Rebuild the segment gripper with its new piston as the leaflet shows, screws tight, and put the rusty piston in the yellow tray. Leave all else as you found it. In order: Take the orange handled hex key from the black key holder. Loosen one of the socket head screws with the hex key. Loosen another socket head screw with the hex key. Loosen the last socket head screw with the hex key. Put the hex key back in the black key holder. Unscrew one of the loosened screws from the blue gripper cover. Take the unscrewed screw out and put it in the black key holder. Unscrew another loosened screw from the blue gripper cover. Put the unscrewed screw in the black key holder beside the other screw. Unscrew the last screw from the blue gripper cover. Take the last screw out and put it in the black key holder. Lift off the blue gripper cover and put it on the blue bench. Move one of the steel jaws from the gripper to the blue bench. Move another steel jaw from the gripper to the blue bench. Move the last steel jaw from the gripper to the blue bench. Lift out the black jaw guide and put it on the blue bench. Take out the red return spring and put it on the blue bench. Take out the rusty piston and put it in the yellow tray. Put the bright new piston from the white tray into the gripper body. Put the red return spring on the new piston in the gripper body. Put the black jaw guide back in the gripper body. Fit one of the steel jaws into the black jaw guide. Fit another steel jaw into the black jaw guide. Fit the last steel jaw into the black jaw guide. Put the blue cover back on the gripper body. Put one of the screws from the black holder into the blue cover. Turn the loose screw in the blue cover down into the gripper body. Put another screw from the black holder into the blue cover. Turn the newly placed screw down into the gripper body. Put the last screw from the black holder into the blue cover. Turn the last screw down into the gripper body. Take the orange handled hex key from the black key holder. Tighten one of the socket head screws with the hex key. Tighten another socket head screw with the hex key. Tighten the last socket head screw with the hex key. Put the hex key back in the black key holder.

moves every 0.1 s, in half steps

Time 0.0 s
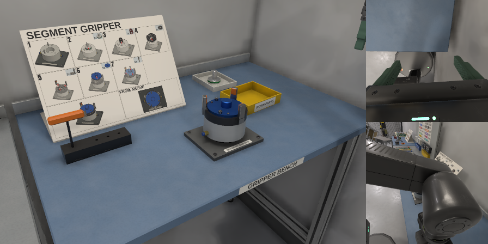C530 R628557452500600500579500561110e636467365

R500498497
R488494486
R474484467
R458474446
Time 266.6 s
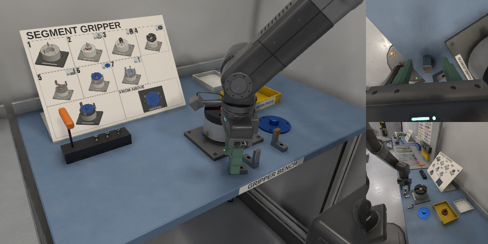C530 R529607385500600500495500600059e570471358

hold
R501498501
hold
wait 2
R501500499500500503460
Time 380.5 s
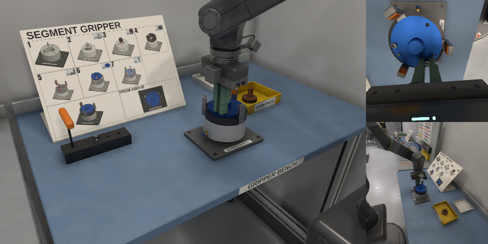C530 R524588412500600500553500415009e577470365

R500498500499606501500
R500498500500606500500
R500498500501606501500
R501498499501582501500
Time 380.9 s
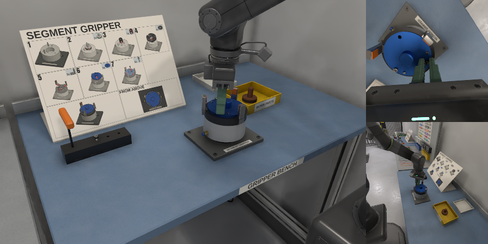C530 R524588412500600500479500402009e577470365

R501498499500540500500
hold
hold
R501498499500500500515
R501498499500500500511
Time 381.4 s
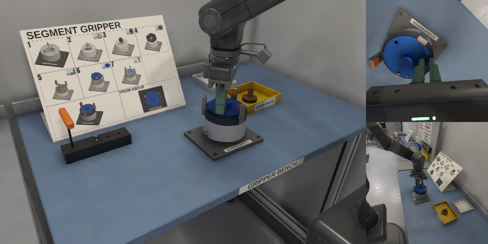C530 R524588412500600500470500405009e577470365

hold
hold
hold
hold
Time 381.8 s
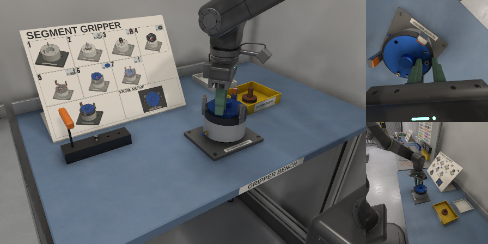C530 R524588412500600500470500405020e577470365

R501494501
R501476501500494500500
R499456501500484500500
R482454499501458501500
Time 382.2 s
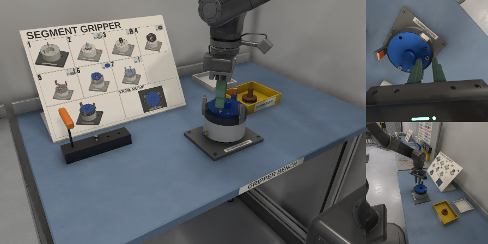C530 R524583412500600500475500403020e580469364

R460466498500432500500
R439478497500410500500
R424488496500398500500
R419496495500394500500
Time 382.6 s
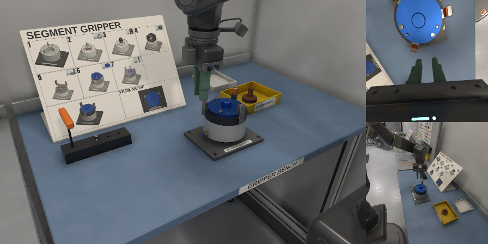C530 R509578411500600500545500411020e575470364

R424500496500392500500
R424502496500392500500
R422504495499392501500
R421510494499392501500
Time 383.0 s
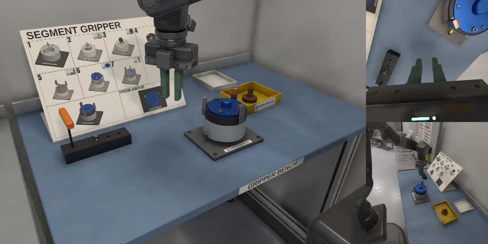C530 R494578411501600500592499461020e562475367

R422512495500392503500
R423514494501392501500
R425514492500392500500
R425516492500392500500
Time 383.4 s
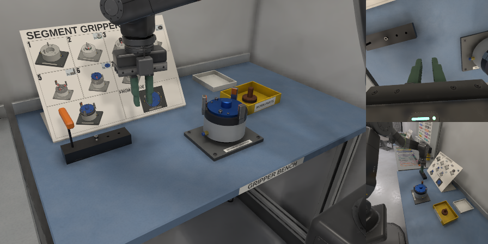C530 R475582409501600500587499549020e550483368

R426518496500392500500
R426522496500392503500
R426526496499394501500
R429530496500394500500
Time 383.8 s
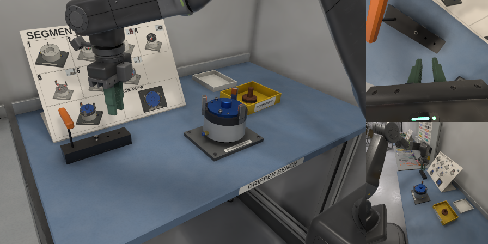C530 R458588408501600500526500597020e537493370

R432534496501392501500
R440540496500396503500
R456544497499406501500
R476544499500434500500
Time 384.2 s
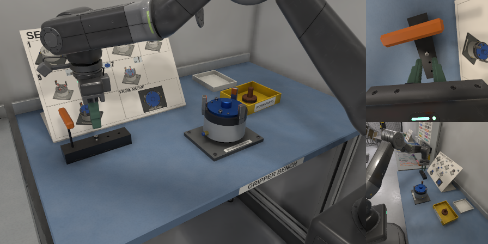C530 R447596407500600500461501592020e526505370

R492536500501464501500
R500520500500486503500
hold
hold
